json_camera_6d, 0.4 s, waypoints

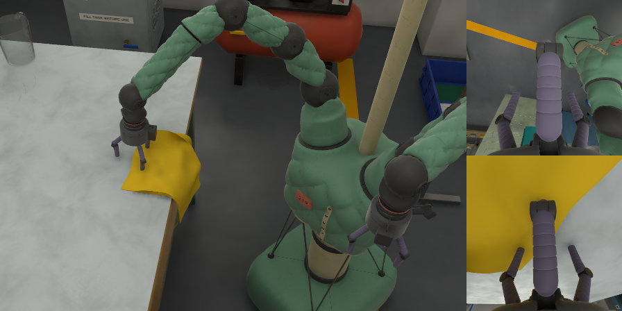R -296 7 1617, -10 68 73, -55 58 -61, 101. L 311 202 1165, -4 68 74, -64 -58 50, 102. Camera 2027, 4 -68 -73
{"right": {"position": [-0.296, 0.007, 1.617], "rotation": [0.832, 0.458, -0.313, -0.546, 0.577, -0.608], "gripper": 0.101}, "left": {"position": [0.311, 0.202, 1.165], "rotation": [-0.765, 0.453, -0.457, -0.642, -0.581, 0.499], "gripper": 0.102}}

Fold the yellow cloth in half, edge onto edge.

{"right": {"position": [-0.218, 0.016, 1.618], "rotation": [0.804, 0.490, -0.337, -0.587, 0.560, -0.585], "gripper": 0.102}, "left": {"position": [0.311, 0.203, 1.165], "rotation": [-0.765, 0.453, -0.458, -0.643, -0.581, 0.499], "gripper": 0.102}}
